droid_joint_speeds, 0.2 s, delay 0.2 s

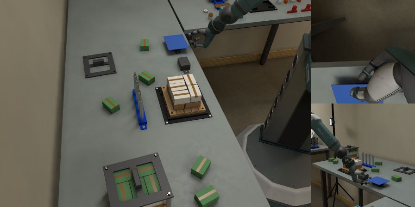R joints 99 32 109 3 -170, -59 -615 49, -26 -92 -30, 19 26 -95, 9, tips 15 30 125, 16 64 125, 6 44 74. Torso joints 523. Base. Camera 1048 -412 769, -65 -23 -72, -32 95 -1

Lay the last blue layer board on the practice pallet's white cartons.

[0.00, 0.01, 0.00, 0.00, -0.02, 0.90, 0.000, 0.000, 0.000, 0.000, 0.000, 0.000, 0.000, 0.000, 0.000, 0.000, 0.000, 0.000, 0.00]
